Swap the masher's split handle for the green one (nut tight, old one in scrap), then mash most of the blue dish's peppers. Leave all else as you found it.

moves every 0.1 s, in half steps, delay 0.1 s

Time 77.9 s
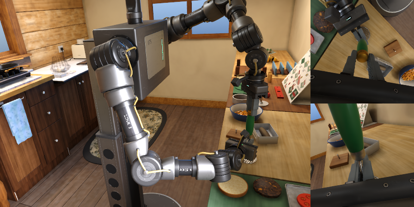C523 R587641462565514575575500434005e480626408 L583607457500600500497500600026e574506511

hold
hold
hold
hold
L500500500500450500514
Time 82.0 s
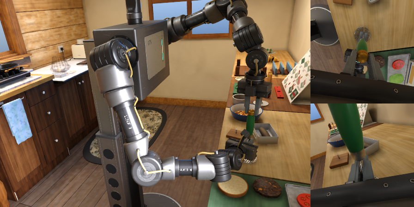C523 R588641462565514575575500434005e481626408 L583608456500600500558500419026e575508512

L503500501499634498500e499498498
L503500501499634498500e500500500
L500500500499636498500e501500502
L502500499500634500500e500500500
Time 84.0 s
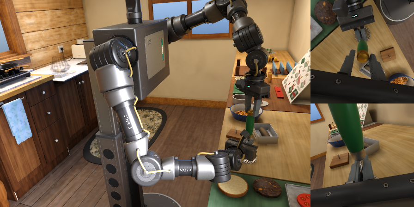C523 R587641462565514575575500434005e480626408 L583608456500600500456500590033e576509512

L500500500500366500500
L500500500500364500500
L500500500500366500500
L498500501502364499500
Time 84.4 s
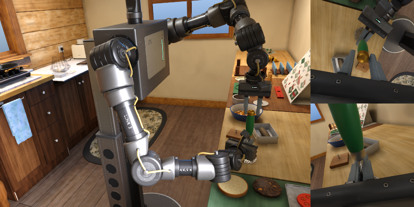C523 R587641462565514575575500434005e480626408 L583608456500600499401500512033e580517515

L500500500502366499500e503512501
L500500500500366500500e499500498
L500500500500366500500e500500500
L498500501500366500500e500500500
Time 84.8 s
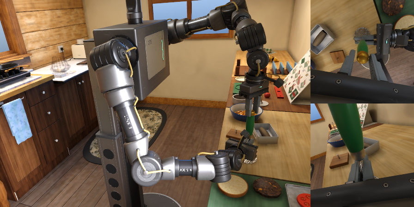C523 R587641462565514575575500434005e480626408 L583608456500600500428500431033e581518515

L501500502500364500500e498498497
L501500502500366500500e499498498
L500498500500366500500e499498498
L498500501500366500500e501502502
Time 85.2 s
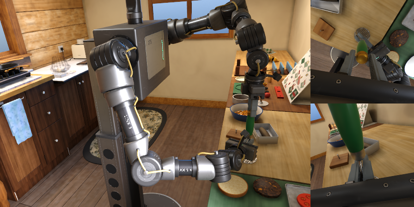C523 R587641462565514575575500434005e480626408 L583608456500600500508500400033e581518515

L500500500500366500500e499500498
L498500501500364500500e499500498
L500498500500364500500e499500498
L500500500500364500500e499500498
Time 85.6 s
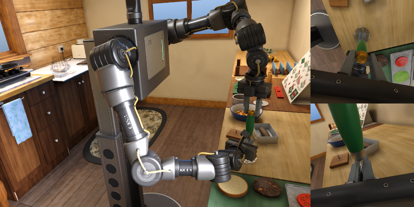C523 R588641462565514575575500434005e480626408 L583608456500600500576500434033e581518515

L500500500500366500500e499500498
L500500500500366500500e499500498
L498500501500366500500e500500500
L498500501500366500500e503508501
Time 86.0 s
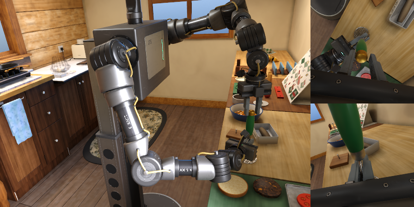C523 R588641462565514575575500434005e480626408 L583608456500600500598500518033e581518514

L498500501500374500500
L500500500500416500500
L500500500500462500500
L501498502500492500500
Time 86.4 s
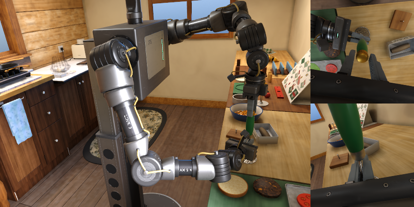C523 R588641462565514575575500434005e480626408 L583608456500600500557500582033e581521515

hold
L500500500
hold
hold
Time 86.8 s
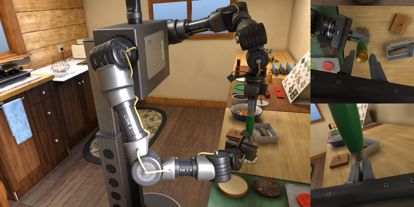C523 R588641462565514575575500434005e480626408 L583608456500600500554500584033e582521515

L498500501500550500482e496484500
L498500501500598500500
L500498500500630500500
L500500500500634500500e485464495
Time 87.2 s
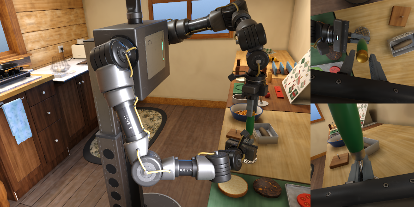C523 R588641462565514575575500434005e480626408 L583608456500600500576500565032e581519514

L501500502500636500500
L501500502500634500500
L501500502500634500500
L501500502500634500500e479466489
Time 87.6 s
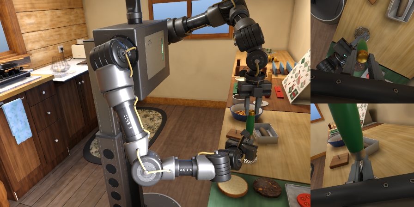C523 R588641462565514575575500434005e481626408 L583608456500600500596500472026e578512513

L501500502500636500500e483474492
L500500500501634497500e489484493
L500500500501634497500e495496496
L503500501500634500500e499500498
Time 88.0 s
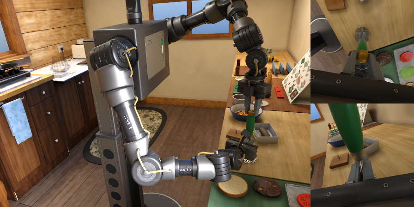C523 R588641462565514575575500434005e481626408 L583608456500600500539500408026e575508512

L503500501500636500500e503504501
L501500502500634500500e501500502
L500500500499634498500e500498500
L500500500499636498500e500500500
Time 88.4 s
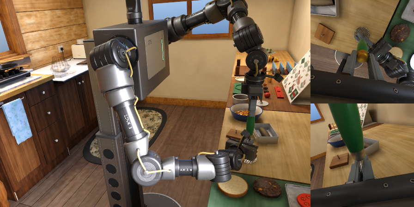C523 R588641462565514575575500434005e481626408 L583608456499600500454500411026e575508512

L502500499499636498500e499500498
L502500499500634500500e496498498
L502500499499634498500e499500498
L500500500499636498500e499500498
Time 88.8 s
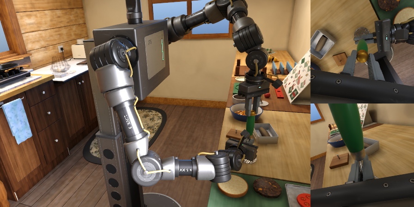C523 R588641462565514575575500434005e480626408 L583608456499600500402499480026e575508512

L500500500499634498500e502504499
L500500500499634498500e499500498
L500500500499634498500e499500498
L500500500500634500500e499500498
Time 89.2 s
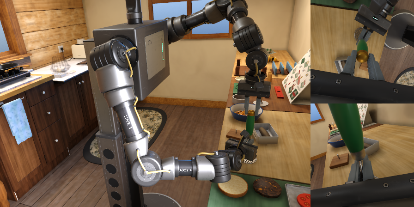C523 R587641462565513575575500434005e480626408 L583608456499600500416499554026e575508512

L500500500500636500500
L500500500500620500515e491490494
L500500500500538500507
L500500500500444500500
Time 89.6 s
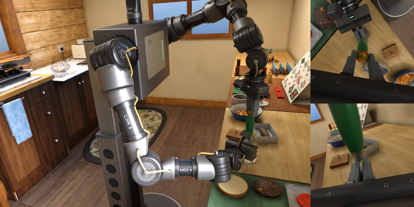C523 R587641462565514575575500434005e480626408 L583608457500600500493500600034e574507512

L502500499500382500500
L501500502500368500500
L500500500500366500500
L498500501502366499500
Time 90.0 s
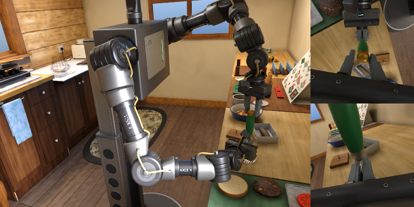C523 R587641462565514575575500434005e480626408 L583608456499600500437500578033e577512513

L500500500502364499500
L500500500500366500500
L500500500500364500500e508516505
L498502501500366500500e503508501
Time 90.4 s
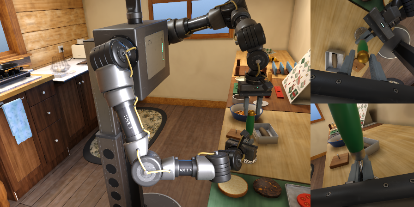C523 R587641462565514575575500434005e480626408 L583608456500600500400500500033e581518515

L498500501502366499500e498500497
L497500499500366500500e499498498
L500498500500366500500e500498500
L500498500500366500500e498494501
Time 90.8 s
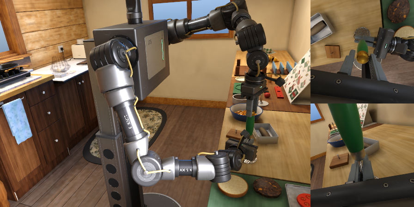C523 R588641462565514575575500434005e480626408 L583608456500600500437500423033e581519515

L501500502500366500500
L500500500500366500500e499500498
L500500500500364500500e498498497
L500500500502366499500e496494498
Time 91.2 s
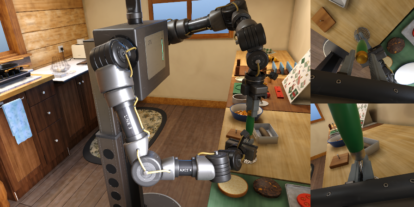C523 R587641462565514575575500434005e480626408 L583608456500600499520500402033e581519515

L498500501500366500500e499500498
L500500500500366500500e499500498
L500498500500366500500e500500500
L500498500500364500500e499498498
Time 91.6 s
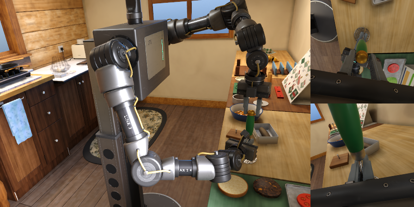C523 R588641462565514575575500434005e480626408 L583608456500600500593500462033e581519514

L498500501500364500500e500500500
L498500501500364500500e500500500
L500500500500366500500
L500500500500382500482
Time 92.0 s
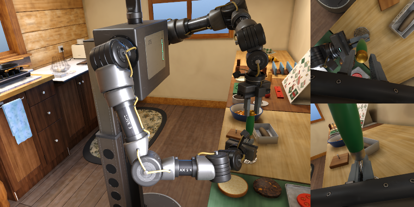C523 R588641462565514575575500434005e480626408 L583608456500600500592500539033e581519514

L501500502500466500500e503508501
L501500502500558500500
L500500500500620500500e488466496
L498500501500634500500
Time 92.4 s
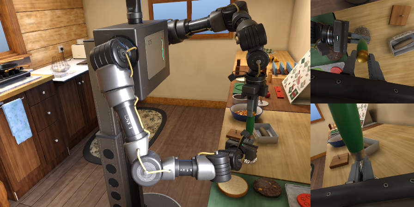C523 R588641462565514575575500434005e480626408 L583608456500600500576500565026e581520515

L498500501500638500500
L500500500500636500500e483468492
L501500502502636499500
L501500502501636497500
